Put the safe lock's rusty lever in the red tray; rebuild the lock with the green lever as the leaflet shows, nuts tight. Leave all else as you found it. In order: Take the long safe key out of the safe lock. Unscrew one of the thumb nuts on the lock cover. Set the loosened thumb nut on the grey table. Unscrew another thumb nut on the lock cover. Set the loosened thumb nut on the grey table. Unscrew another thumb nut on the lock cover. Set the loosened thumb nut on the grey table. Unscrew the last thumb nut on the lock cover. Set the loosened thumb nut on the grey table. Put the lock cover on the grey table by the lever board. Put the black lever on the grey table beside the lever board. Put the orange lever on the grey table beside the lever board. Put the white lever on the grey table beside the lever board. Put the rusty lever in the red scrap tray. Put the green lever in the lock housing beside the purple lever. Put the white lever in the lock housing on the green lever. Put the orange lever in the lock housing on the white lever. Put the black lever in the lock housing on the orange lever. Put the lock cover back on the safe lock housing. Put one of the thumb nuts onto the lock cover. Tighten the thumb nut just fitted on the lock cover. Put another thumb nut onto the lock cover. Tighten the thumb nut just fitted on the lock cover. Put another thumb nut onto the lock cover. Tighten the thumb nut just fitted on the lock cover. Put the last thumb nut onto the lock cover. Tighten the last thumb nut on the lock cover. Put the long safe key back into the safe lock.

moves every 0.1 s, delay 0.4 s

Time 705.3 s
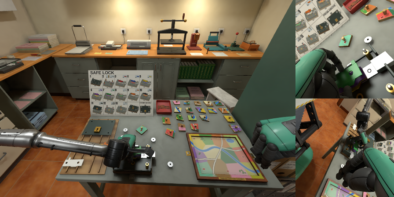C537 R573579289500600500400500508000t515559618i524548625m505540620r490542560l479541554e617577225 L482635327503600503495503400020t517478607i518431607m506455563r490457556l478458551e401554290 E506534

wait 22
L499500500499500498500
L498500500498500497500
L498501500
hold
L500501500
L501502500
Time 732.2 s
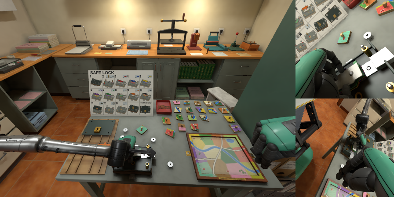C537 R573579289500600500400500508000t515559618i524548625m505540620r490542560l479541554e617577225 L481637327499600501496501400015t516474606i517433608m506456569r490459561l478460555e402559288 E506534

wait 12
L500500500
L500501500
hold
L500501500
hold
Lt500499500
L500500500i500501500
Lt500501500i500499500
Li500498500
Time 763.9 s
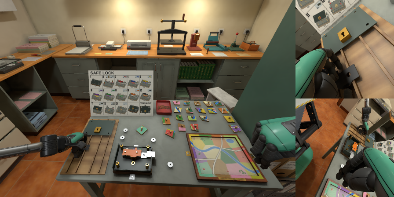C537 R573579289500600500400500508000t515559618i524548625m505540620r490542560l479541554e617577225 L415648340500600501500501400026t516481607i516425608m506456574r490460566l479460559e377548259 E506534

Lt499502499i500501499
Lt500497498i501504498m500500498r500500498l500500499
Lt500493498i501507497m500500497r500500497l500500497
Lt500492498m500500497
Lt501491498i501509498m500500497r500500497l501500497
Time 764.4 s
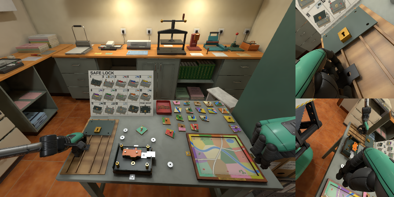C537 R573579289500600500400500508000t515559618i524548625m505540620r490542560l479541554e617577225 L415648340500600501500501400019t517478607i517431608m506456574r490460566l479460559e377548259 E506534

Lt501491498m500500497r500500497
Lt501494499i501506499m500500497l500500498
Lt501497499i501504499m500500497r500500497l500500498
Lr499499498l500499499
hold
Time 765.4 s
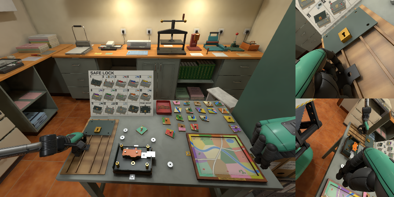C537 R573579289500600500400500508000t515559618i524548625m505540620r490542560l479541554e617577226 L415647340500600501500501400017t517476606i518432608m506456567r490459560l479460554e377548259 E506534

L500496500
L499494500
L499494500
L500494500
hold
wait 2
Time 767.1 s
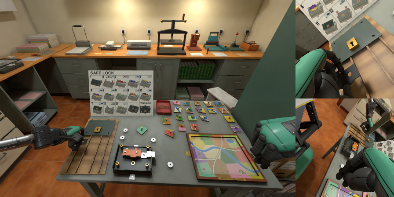C537 R573579289500600500400500508000t515559618i524548625m505540620r490542560l479541554e617577225 L416634340500600501500501400017t517476606i518432608m506456568r490459560l479460555e375543253 E506534

L534499494
L534499493500501500500e505502516
L534499492e506502518
L535499493501501500500
L535500492500501500500
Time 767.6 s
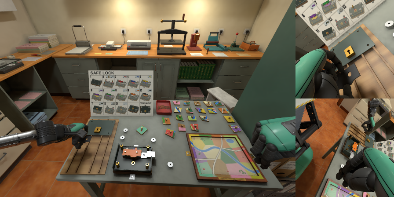C537 R573579289500600500400500508000t515559618i524548625m505540620r490542560l479541554e617577225 L426629338500600501499501400017t517476606i518432608m506456568r490459560l479460555e376544256 E506534

L535499492500501500500
L534500492
L533500494500501500500
L531500494t499498499i500505497m500500501l500500501
L529500494
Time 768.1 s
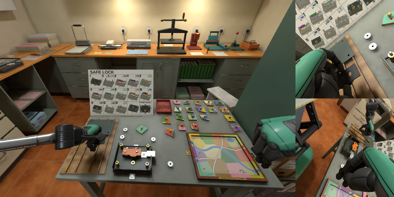C537 R573578289500600500400500508000t515559618i524548625m505540620r490542560l479541554e618577225 L444628334500600501498501400017t517476606i518432608m506456568r490459560l479460555e380546265 E506534

L527500494
L527500494
L528500494e517505519
L529500495e519505520
L529500495e520506520
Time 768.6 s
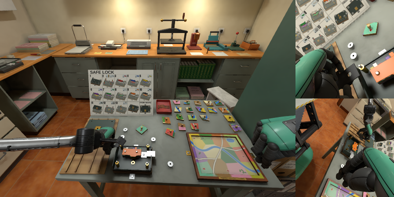C537 R573579289500600500400500508000t515559618i524548625m505540620r490542560l479541554e618577225 L461628331500600501497501400017t517476607i517432607m506456568r490459561l478460555e387550276 E506534

L528502495e520508518
L523501496e517507514
L518502497e514506510
L511505498e509505506
L505505499e505503503
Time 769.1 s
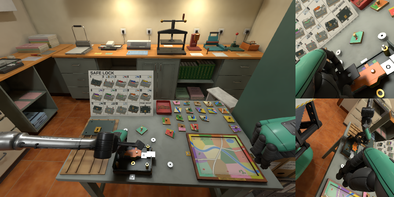C537 R573579289500600500400500508000t515559618i524548625m505540620r490542560l479541554e617577225 L476629328500600501497501400017t517476607i517432607m506456568r490459561l478460555e397554286 E506534

L501507499
L500508500
L500509500
L499508499
L499505500
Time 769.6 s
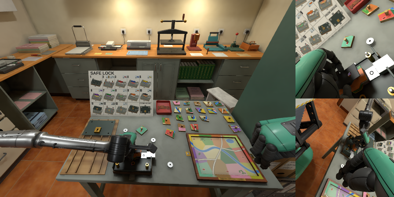C537 R573580289500600500400500508000t515559618i524548625m505540620r490542560l479541554e617578225 L482632327500600501497501400017t517476607i517432607m506456568r490459561l478460555e401557289 E506534

hold
hold
hold
hold
hold
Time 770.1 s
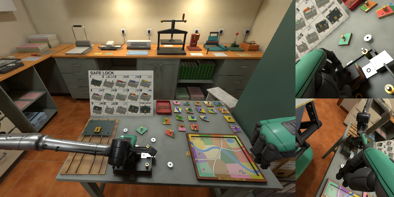C537 R573580289500600500400500508000t515559618i524548625m505540620r490542560l479541554e617578225 L482636327500600501497501400017t517476607i517432607m506456568r490459561l478460555e402558289 E506534

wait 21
L501499499500500504500
L502499499500500508500
L502500500
L501501500500500503500
hold
L499501500
L499502500
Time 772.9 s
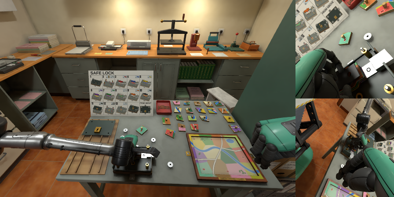C537 R573580289500600500400500508000t515559618i524548625m505540620r490542560l479541554e617578225 L482636327493600501497501400017t517476607i517432607m506456568r490459561l478460555e405559291 E506534

L500502500
L501502500
L501502500
hold
hold
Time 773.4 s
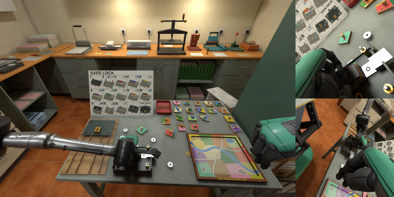C537 R573579289500600500400500508000t515559618i524548625m505540620r490542560l479541554e617578225 L482637327492600501497501400017t517476607i517432607m506456568r490459561l478460555e406559291 E506534

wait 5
Lt500499499i501503499
Lt500499500i500501500
Lt500501500i500499500
Lt500502500i500498500
Lt500503500i500498500
Lt499503500i499497500
Lt499505500i499495500m500500502r500500502l500500501
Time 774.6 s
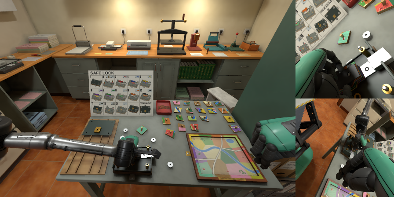C537 R573580289500600500400500508000t515559618i524548625m505540620r490542560l479541554e617578225 L483637327492600501497501400017t517476607i517431607m506456568r490459561l478460555e406560292 E506534

Li499495500m500500504l500501502
Lt500502500m500500504l501501503
Lm500500503r500500502
L500498500t501495499i501505500m500500502r500501504l500500502
L500491500t501494499
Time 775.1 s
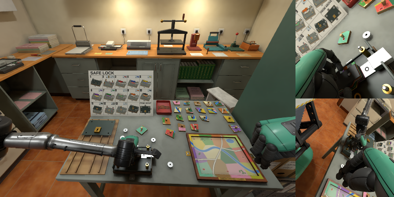C537 R573580289500600500400500508000t515559618i524548625m505540620r490542560l479541554e617578225 L483637327492600501497501400026t516482607i516426607m506456571r490459562l478460556e406560292 E506534

L499485500l500500501
L499482501t500498500i500505500e495490501
L496483502t500495500i500508500e494489500
L490486505500500499500t500492500i501511500
L482489508t500501500i500501500r500500499
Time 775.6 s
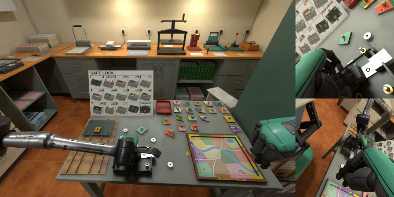C537 R573580289500600500400500508000t515559618i524548625m505540620r490542560l479541554e617578225 L482634327492600501497501400019t517477606i517429607m506456574r490460566l478461559e405558291 E506534

L473490512500499499500t500503500i500501500
L467491515500499498500t500502500i499494500
L463492517499499498500
L462493517499499498500t500503500i499493500r500500501e476486477
L462492517500499498500t499505500i499494500e478486477
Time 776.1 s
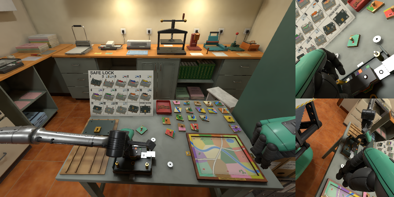C537 R573579289500600500400500508000t515559618i524548625m505540620r490542560l479541554e617577225 L475627330493600502497501400013t517474606i518437608m506456574r490460566l479461560e398553287 E506534

L462492517500499498500t500504500
L462492518500499498500t499507501i499493500
L463491518500499498500t500504500i500496500
L466493517t499508504i499492504
L472495514500499499500t499503501i499497501
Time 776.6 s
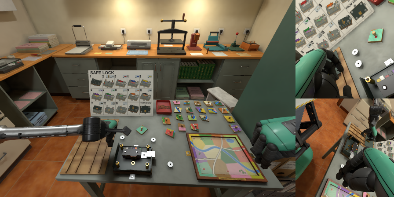C537 R573579289500600500400500508000t515559618i524548625m505540620r490542560l479541554e617577225 L456622339497600501499501400021t516478606i517428608m506456574r491460566l479461560e386546275 E506534

L479496511500499499500t499507508i499493508
L485497507500500499500
L493498503
Li500500501
hold
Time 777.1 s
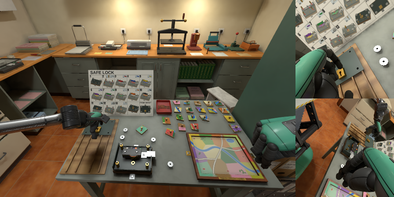C537 R573579289500600500400500508000t515559618i524548625m505540620r490542560l479541554e618577225 L440619347500600500500500400034t515486610i515419612m506456574r491460566l479461560e381544267 E506534

L500500500
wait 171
Lt500502501i501497502m500500503
Lt501508506i503490506m499496520
Lt501515508i504484508m498478541
Lt501518505i506483504m499453545
Lt501513502i506491501m501450528
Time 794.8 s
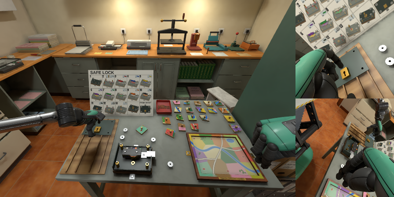C537 R573579289500600500400500508000t515559618i524548625m505540620r490542560l479541554e618577225 L438619348500600500500500400039t515490616i515416617m506456574r491460566l479461560e380543266 E506534

Li504496500m502459509
Lt498502500i502499500
hold
hold
L496504506t500496501i500503501m500504500
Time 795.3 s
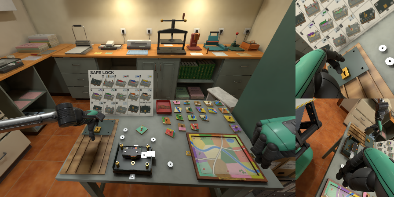C537 R573579289500600500400500508000t515559618i524548625m505540620r490542560l479541554e618577225 L438619348500600500500500400095t517511623i523395624m505408626r491460566l479461560e380543266 E506534

L492509513i500502501m500502500r500500499
L489515519t500495501
L487518523500501500500t500492501i500506500m500505500
L486518526t500487500i500510500m500511500e509502515
L486517526500501500500t500489500i500510500m500512500
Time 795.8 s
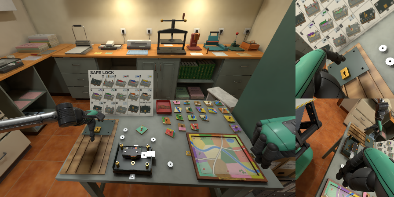C537 R573579289500600500400500508000t515559618i524548625m505540620r490542560l479541554e617577226 L436620350500600500500500400096t515510624i523397625m506397625r491460566l479461560e381544267 E506534

L489516522t500491500i500510500m500512500
L492516515t499490500i500510500m500512500
L495513509t500495500i500509500m500510500
L497512504i500503500m500505500
L498513501t500498500i500504500m500503500
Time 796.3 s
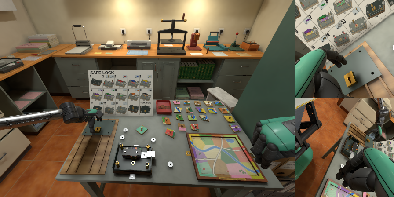C537 R573579289500600500400500508000t515559618i524548625m505540620r490542560l479541554e617577225 L430629362500600499499499400071t515495625i523409626m506408625r491460566l479461560e385546275 E506534

L499514500t500497500m500503500
L500514500t500497500
L500512500t500497499i500502499m500503499
L500507500t500491499i500505499m500505499r499499498l500500498
Lt500499500i501500500m500499500r499500500l501500500
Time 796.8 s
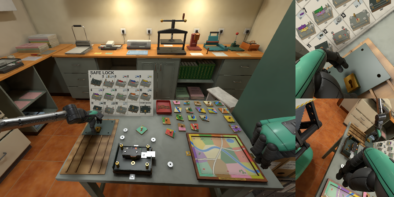C537 R573579289500600500400500508000t515559618i524548625m505540620r490542560l479541554e617577225 L428637366500600500499500400053t515488625i523420626m506420626r491460566l479461560e388549277 E506534

Lr500500501l500500501
L500499500500501500500i500498500l500500501
Lt500502500m500499500
hold
hold
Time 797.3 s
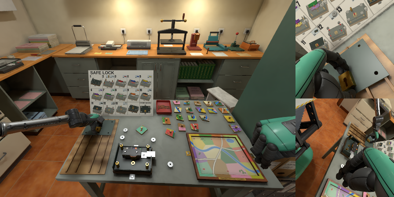C537 R573579289500600500400500508000t515559618i524548625m505540620r490542560l479541554e617577225 L428641366500600500499500400044t515482624i524423625m506423625r490460565l479461559e389551278 E506534

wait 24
Lt500499500m500501500
Lt500492499i500503500m500503499r500500499l500500499
L500499500t500497500i500502500m500502500r499500500l501500500
Lt500496500i500502500m500502500
Lt501488498i500507499m500507499r500500498l500500498
Lt500499500i500501500m500501500r501500500l500499500
Lt500494499i500503500m500503500r500500499l500500499
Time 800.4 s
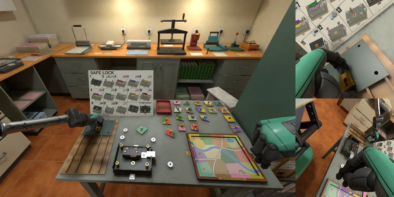C537 R573579289500600500400500508000t515559618i524548625m505540620r490542560l479541554e617577225 L428641366500600500498500400042t515481624i523423625m506423625r490460566l478461559e389551278 E506534

Lt501487497i499506499m500505499r500499498l500499498
Lt502476493i499512498m500512497r500500497l501500497
Lm500510497r500500497
Lt502477494i499512498m500511497r500500497l501499498
Lt502477493r500500497l500500498
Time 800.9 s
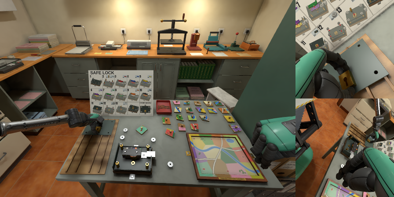C537 R573579289500600500400500508000t515559618i524548625m505540620r490542560l479541554e617577225 L428641366500600500498500400033t515476624i523428625m506427625r490460565l479461559e389551278 E506534

Li499512497l500500498
Lr500499497l500500498
hold
Lr500499498l500499498
L500497500
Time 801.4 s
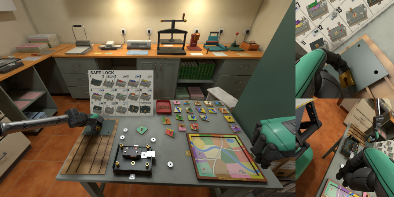C537 R573579289500600500400500508000t515559618i524548625m505540620r490542560l479541554e617577225 L428641366500600500498500400030t515474624i523429625m507429625r490460560l479460554e389551278 E506534

L500495500r499499498
L500492500
L501490499
L503487498501500500500
L505484496
L508476494501500500500
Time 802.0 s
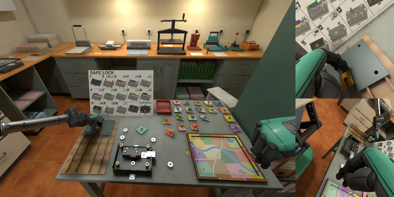C537 R573579289500600500400500508000t515559618i524548625m505540620r490542560l479541554e618577225 L428640366500600499498499400030t516474624i524429625m507429625r490458556l478459552e388550277 E506534

L512471491501500500500
L514470488502500500500
L515473485
L519479482e495492494
L525487478e498495498
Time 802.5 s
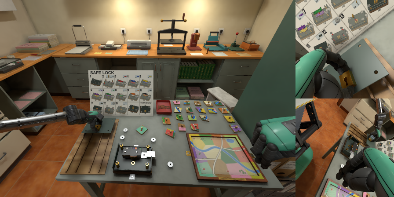C537 R573579289500600500400500508000t515559618i524548625m505540620r490542560l479541554e618577225 L430632364500600500498500400030t515474624i524429625m507429625r490458556l478459551e386547274 E506534

L528494474e499499499
L529497472e500502500
L529498472e502502502
L530498473501501500500
L531498474
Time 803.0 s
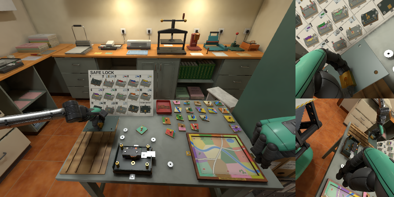C537 R573579289500600500400500508000t515559618i524548625m505540620r490542560l479541554e618577225 L440622354500600502498502400030t515474624i524429625m507429625r490458556l478459551e383545272 E506534

L531501473
L531500473
L530498474t503477493m499512495r500499500l500499499
L530497473e512505515
L530497472e514505516
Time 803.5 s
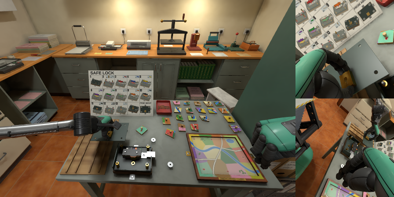C537 R573579289500600500400500508000t515559618i524548625m505540620r490542560l479541554e618577225 L456623340500600502497502400030t515474624i524429625m507429625r490458556l478459551e386547275 E506534

L529498473e515507516
L527498476e517508516
L522501480
L516501486
L511501491
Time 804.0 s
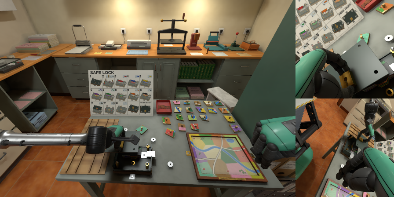C537 R573579289500600500400500508000t515559618i524548625m505540620r490542560l479541554e618577225 L472622326500600502497502400030t516474624i524429625m506429625r490457556l478458551e392551282 E506534

L507502494
L506504496
L506504497
L504502499
hold
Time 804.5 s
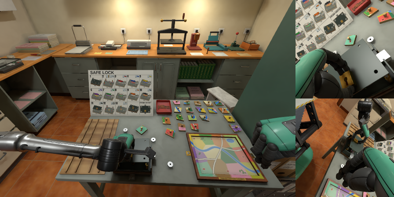C537 R573579289500600500400500508000t515559618i524548625m505540620r490542560l479541554e618577225 L481623318500600502497502400030t516474624i524429625m506429625r490457556l478458551e398554287 E506534

hold
hold
hold
L500498499
hold
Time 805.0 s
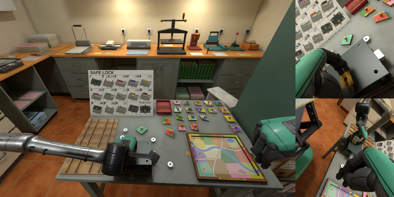C537 R573579289500600500400500508000t515559618i524548625m505540620r490542560l479541554e618577225 L483625317500600502497502400030t516474624i524429625m506429625r490457556l478458551e400556288 E506534

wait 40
L500499499502501501500
L500499499502501502500
L501500499502501502500
L501500499502500503500
L500500499502500503500t501478493
L500499499
L500499499501500501500
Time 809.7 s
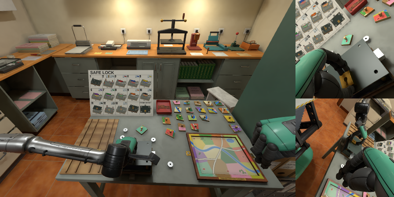C537 R573579289500600500400500508000t515559618i524548625m505540620r490542560l479541554e618577225 L483626317498600504496503400030t516474624i524429625m506429625r490457556l478458551e400556288 E506534

L500499499
L500499499
L500499499
L500500499
L500501500
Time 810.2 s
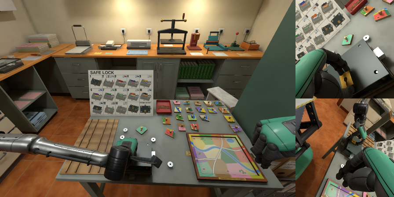C537 R573579289500600500400500508000t515559618i524548625m505540620r490542560l479541554e618577225 L483626317495600505496505400030t515474624i524429625m506429625r490457556l478458551e402557289 E506534

hold
hold
hold
hold
hold
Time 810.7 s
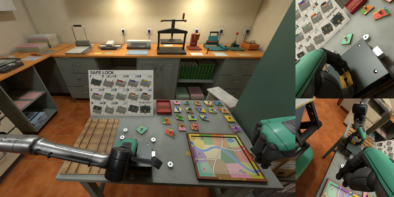C537 R573579289500600500400500508000t515559618i524548625m505540620r490542560l479541554e618577225 L483627317495600505496505400030t515474624i524429625m506429625r490457556l478458551e402558289 E506534

L500497499
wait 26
L500499500
L500500500
L500501501
L500501501t503478493
L500501500
L500501500
L501501500
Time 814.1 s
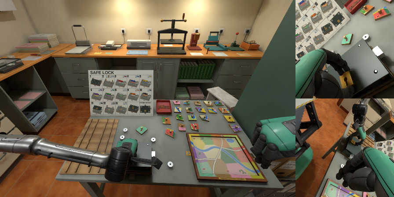C537 R573579289500600500400500508000t515559618i524548625m505540620r490542560l479541554e618577225 L483628317495600505496505400030t515474624i524429625m506429625r490457556l478458551e402558289 E506534

L501500500
L500500500
L500501500
hold
hold
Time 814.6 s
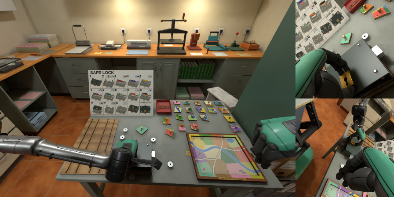C537 R573579289500600500400500508000t515559618i524548625m505540620r490542560l479541554e618577225 L483629317495600506496505400030t516474624i524429625m506429625r490457556l478458551e403558289 E506534

hold
hold
hold
hold
hold
hold
hold
hold
hold
hold
hold
hold
hold
hold
hold
hold
hold
hold
hold
Lt501477493
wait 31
L500501500500501501500
L500501499
L500501499500500502500
L500503499t501483495i499509498m500508497e505499503
Lt500494499i500503499m500503499
Lt500501500i500499500m500499500
Lt500501500i500499500m500499500
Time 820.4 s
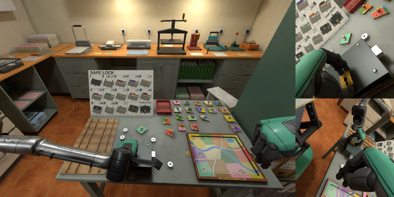C537 R573579289500600500400500508000t515559618i524548625m505540620r490542560l479541554e617577226 L483629317494600506495505400029t516474624i524429625m506429625r490457556l478458551e403559290 E506534

Lt500502500i500498500m500499500
Lt500502500i500498500m500498500
Lt501508500i500495500m500494500r500501501l500501501
Lt501509500i500496500m500495500r500500503
Lt500510500m500498500r500501504l501502505
Lt500504500r500502507l501501503
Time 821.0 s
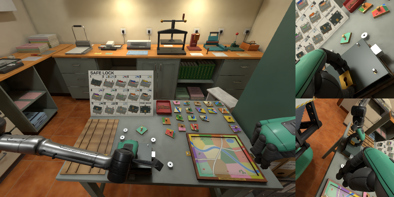C537 R573579289500600500400500508000t515559618i524548625m505540620r490542560l479541554e617577225 L483630317493600505496505400034t515476624i524427625m506427625r490457556l478458551e404558290 E506534

Lt500500501l501501506
Lr500501505
Lr500500502l500501504
Lr500500502
Lr500500501
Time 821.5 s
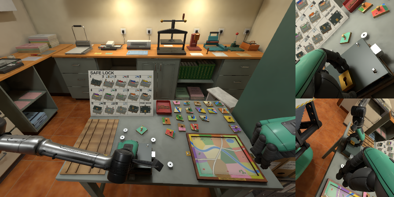C537 R573579289500600500400500508000t515559618i524548625m505540620r490542560l479541554e617577225 L483630317493600505496505400048t515486624i524423625m506423625r490459562l478460555e404559290 E506534

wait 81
L500497500499500499500
L500493500498500497500
L499491500497499496500
L499491501497499496500
L500493502498499497500
